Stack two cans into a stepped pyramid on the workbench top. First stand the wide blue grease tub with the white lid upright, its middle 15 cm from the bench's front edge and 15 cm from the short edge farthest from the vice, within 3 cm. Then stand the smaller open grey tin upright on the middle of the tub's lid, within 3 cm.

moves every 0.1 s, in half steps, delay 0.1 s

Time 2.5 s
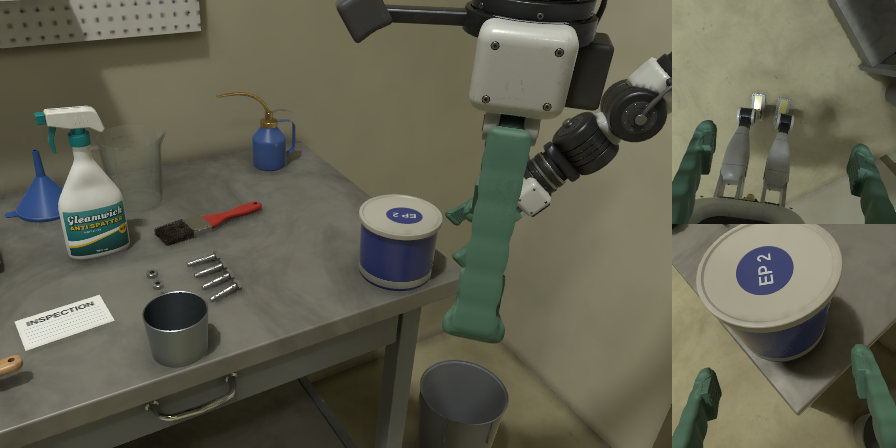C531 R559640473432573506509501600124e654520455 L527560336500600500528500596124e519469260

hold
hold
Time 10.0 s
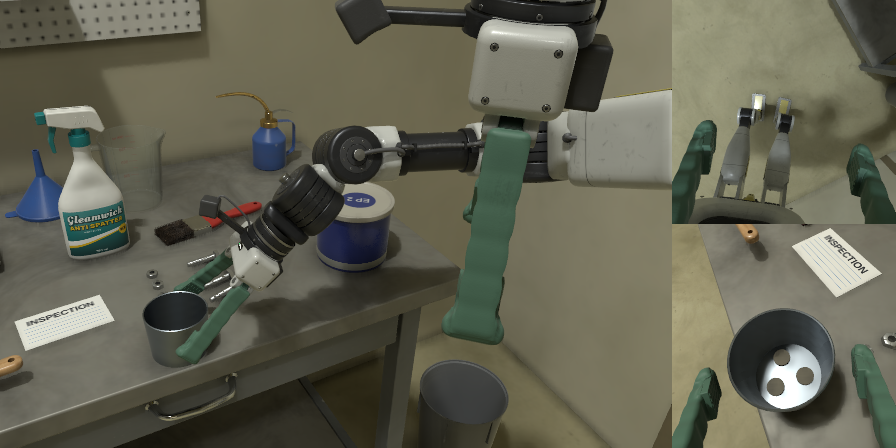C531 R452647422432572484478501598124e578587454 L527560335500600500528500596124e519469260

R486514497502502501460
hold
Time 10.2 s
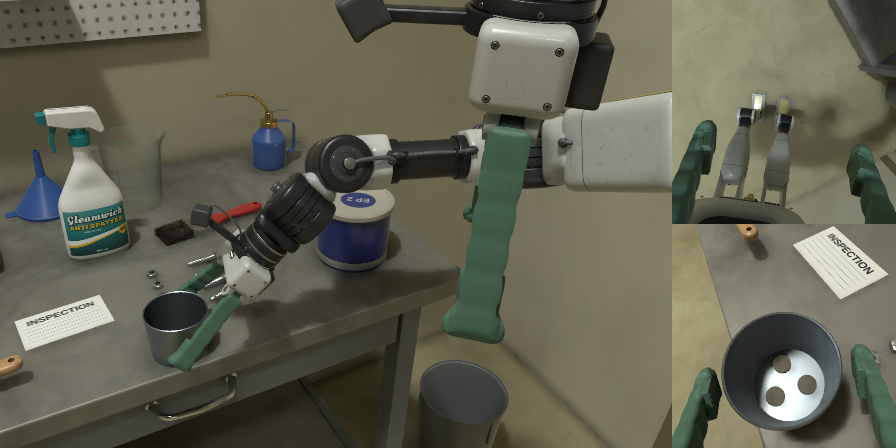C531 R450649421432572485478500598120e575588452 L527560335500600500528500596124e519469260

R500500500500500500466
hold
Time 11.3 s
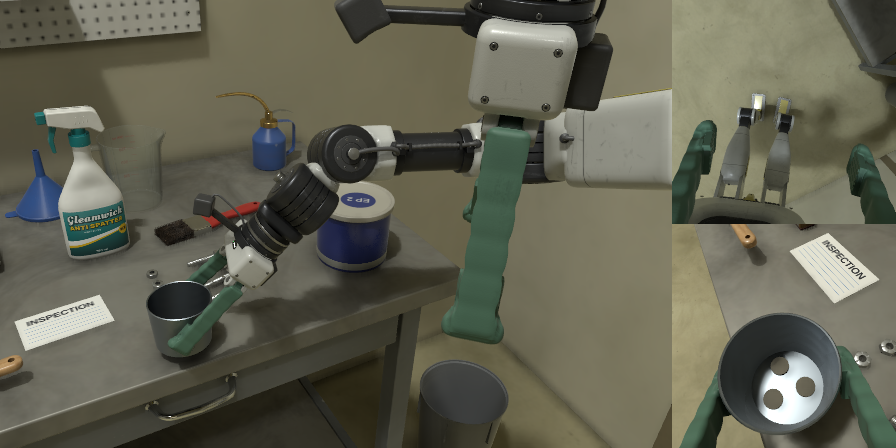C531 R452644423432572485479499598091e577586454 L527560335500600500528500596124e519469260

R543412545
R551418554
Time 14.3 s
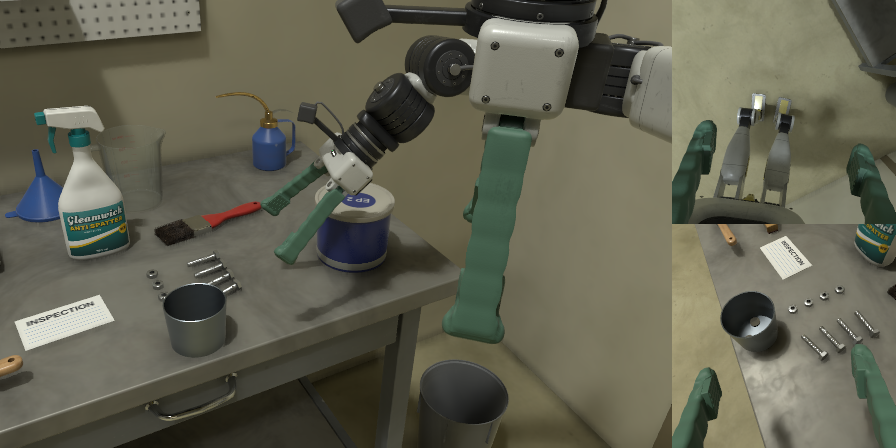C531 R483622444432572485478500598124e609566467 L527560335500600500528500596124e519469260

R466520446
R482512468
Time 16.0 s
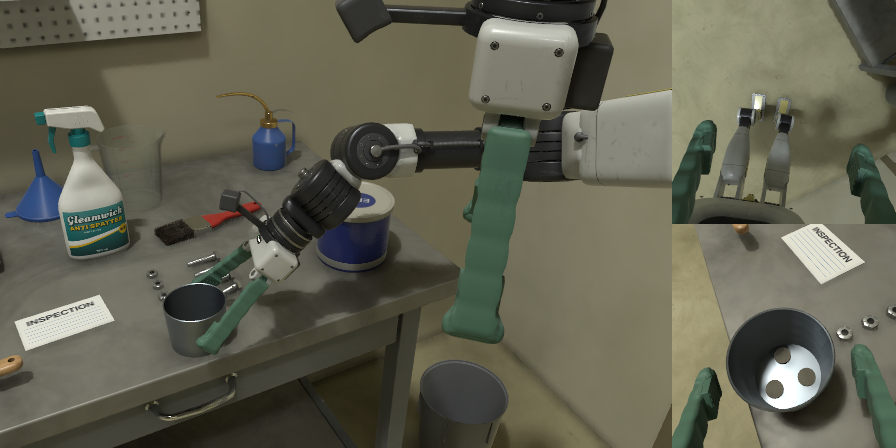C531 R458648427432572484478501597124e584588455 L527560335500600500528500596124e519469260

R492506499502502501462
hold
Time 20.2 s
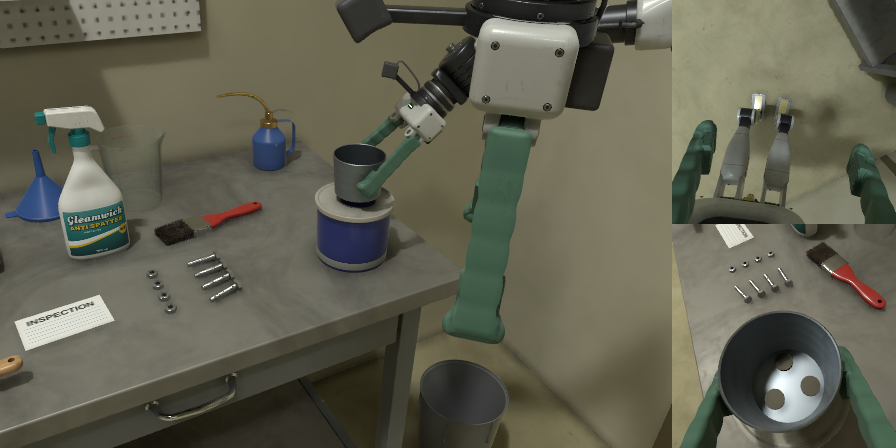C531 R517618487432572485478500598089e635541466 L527560335500600500528500596124e519469260

R500512500
R500510500500500500534
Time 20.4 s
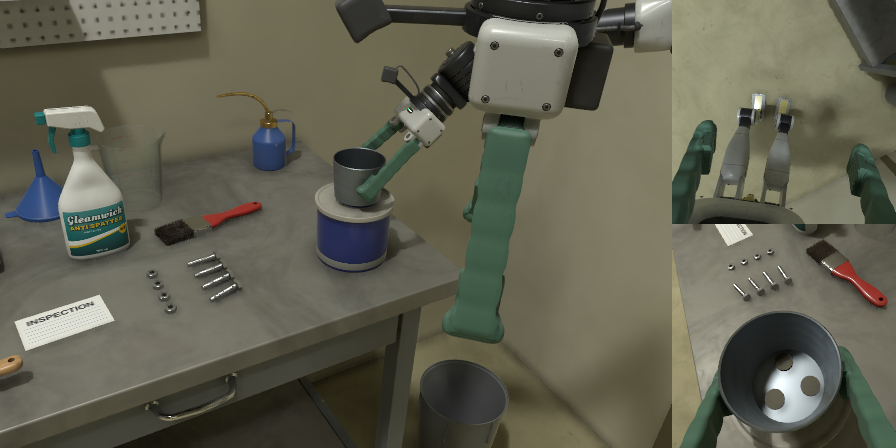C531 R516620488432572485478500598089e635542466 L527560336500600500528500596124e519469260

hold
hold
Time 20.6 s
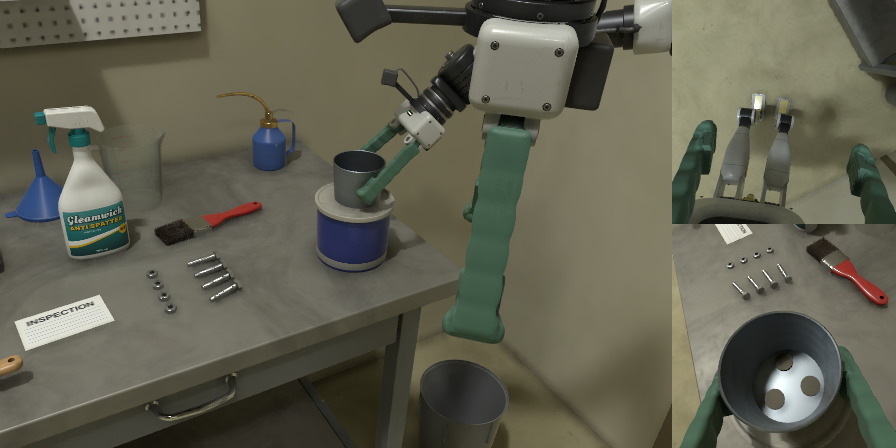C531 R516621488432572485478500598090e635542466 L527560335500600500528500596124e519469260

hold
hold
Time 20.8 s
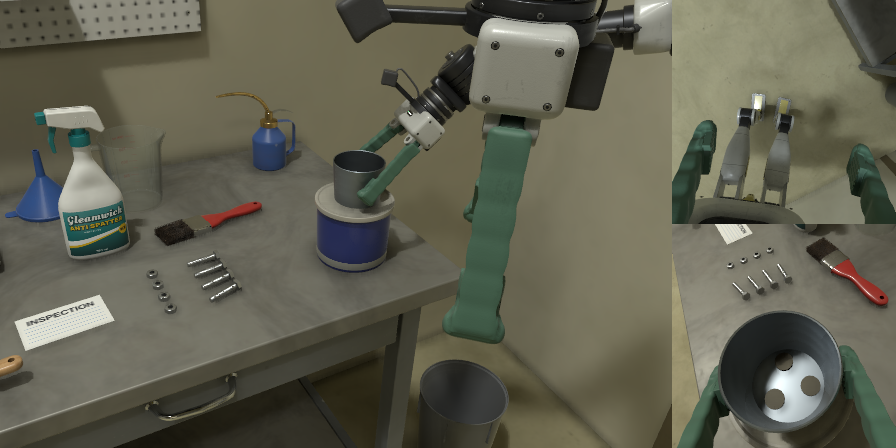C531 R516621487432572485478500598111e635542466 L527560335500600500528500596124e519469260

hold
hold
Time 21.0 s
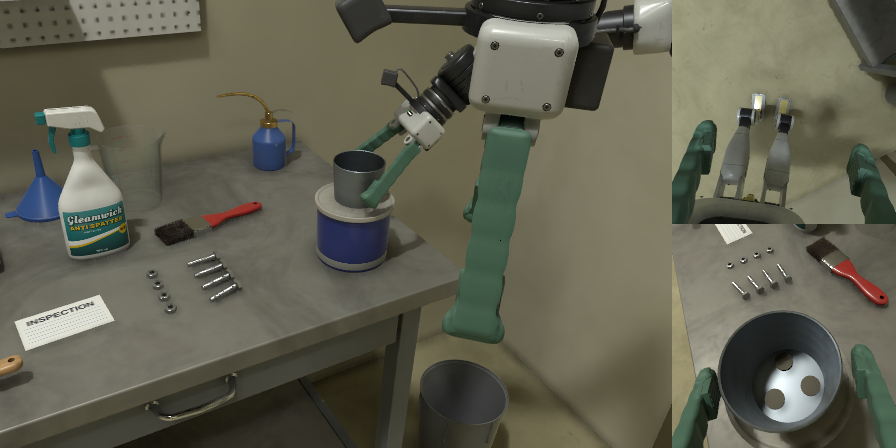C531 R516621487432572485478500598124e635542466 L527560335500600500528500596124e519469260

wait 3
R508492501
R520480505
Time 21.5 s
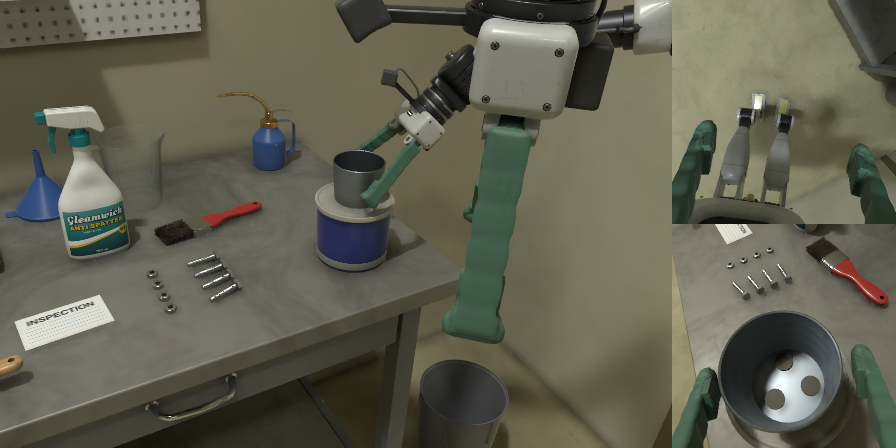C531 R517621487432572485478500598124e635541466 L527560336500600500528500596124e519469260

R539462510e529466489
R555448513
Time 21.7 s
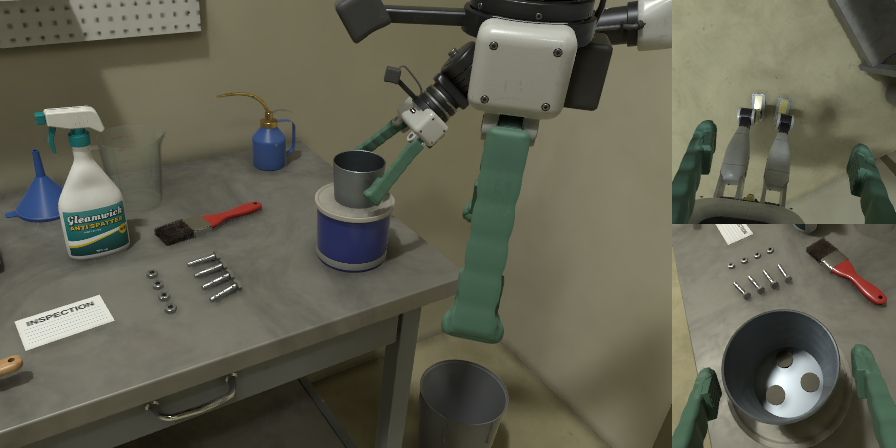C531 R519618488432572485478500598124e638538465 L527560336500600500528500596124e519469260

R567438515
R573440515
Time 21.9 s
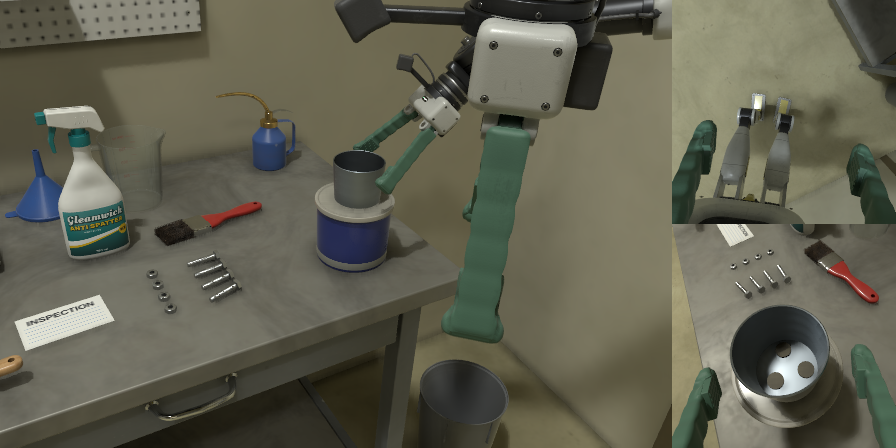C531 R524613489432572485479500598124e641535463 L527560336500600500528500596124e519468260

R571442516
R564450516
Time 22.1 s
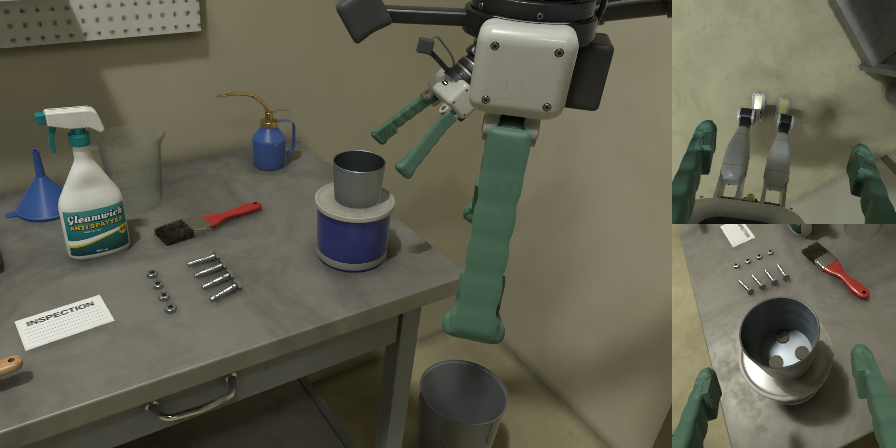C531 R532607491432572485479500598124e646528460 L527560335500600500528500596124e519469260

R547464510
R530476506
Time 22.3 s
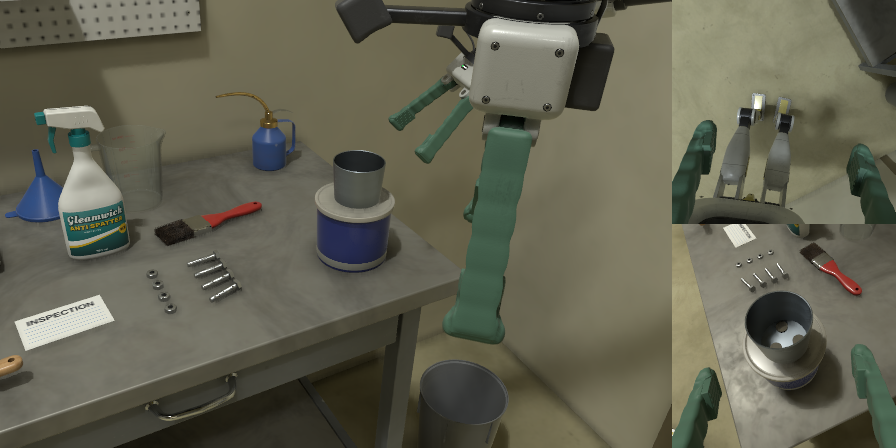C531 R539601493432572485479500598124e651522457 L527560335500600500528500596124e519469260

R514490503
hold
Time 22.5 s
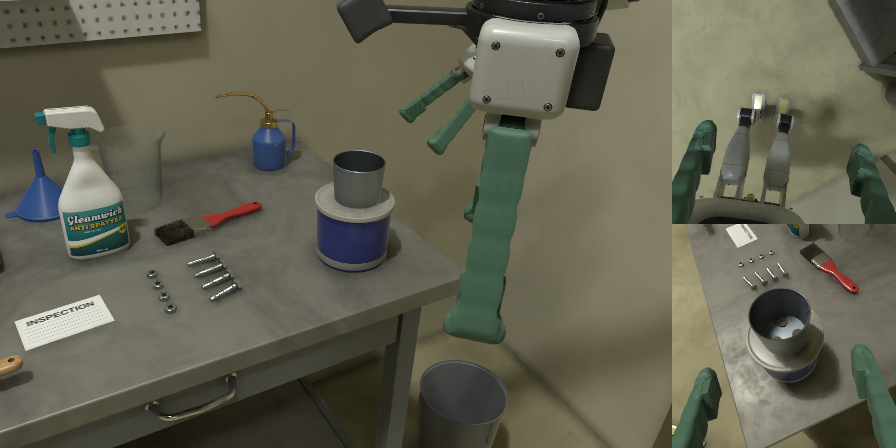C531 R543598494432572485479500598124e653520455 L527560335500600500528500596124e519469260

hold
hold
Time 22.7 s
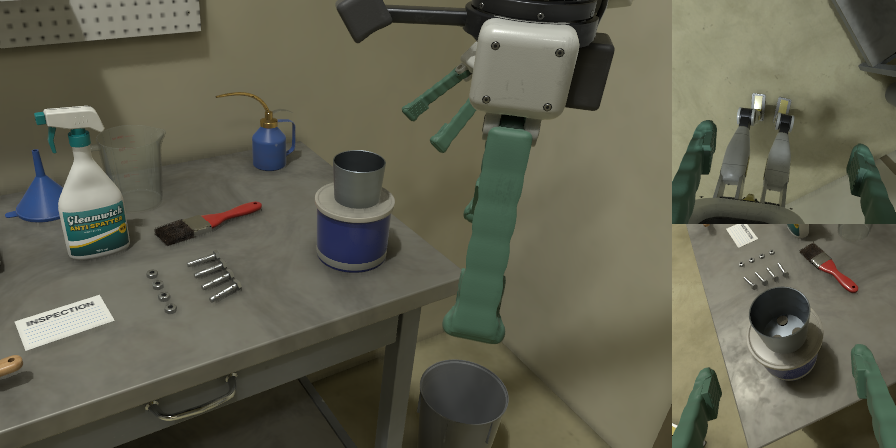C531 R543598494432572485478500598124e653520455 L527560336500600500528500596124e519469260

R500500500
hold
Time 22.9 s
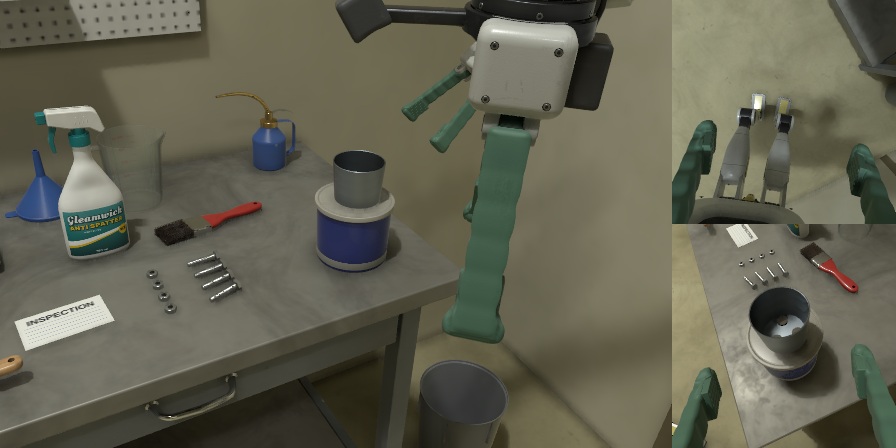C531 R543598494432572485478500598124e653520455 L527560336500600500528500596124e519468260

hold
hold
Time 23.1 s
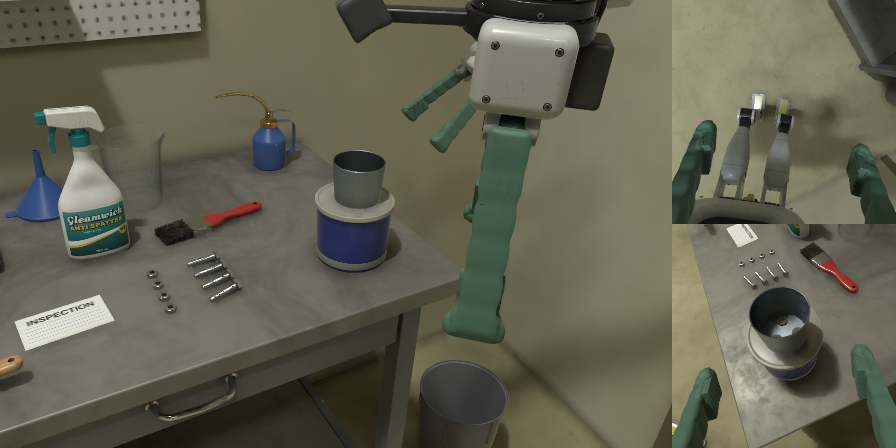C531 R543598494432572485478500598124e653520455 L527560335500600500528500596124e519468260

hold
hold
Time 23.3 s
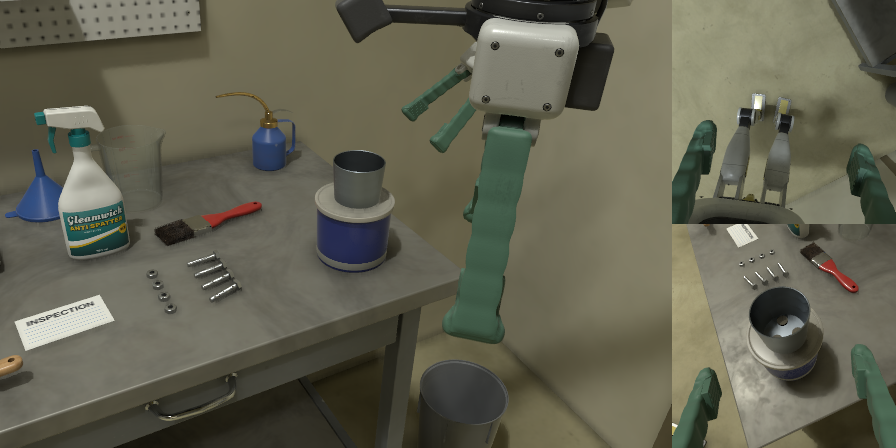C531 R543598494432572485478500598124e653520455 L527560335500600500528500596124e519468260

hold
hold
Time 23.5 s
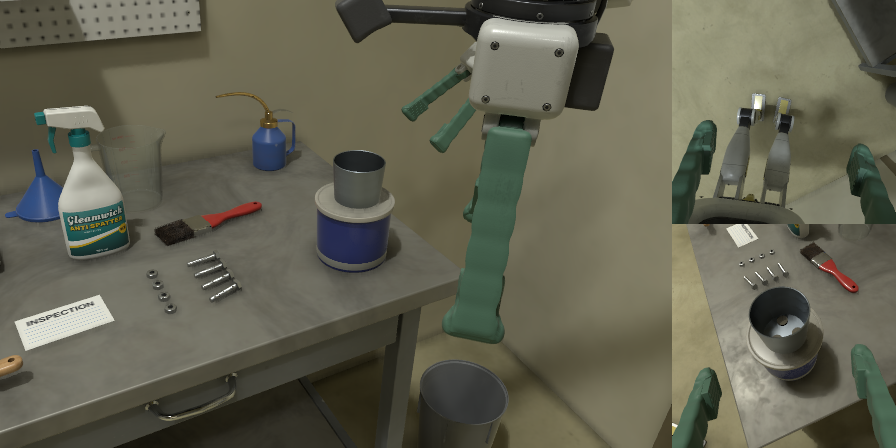C531 R543598494432572485478500598124e653520455 L527560335500600500528500596124e519468260

done
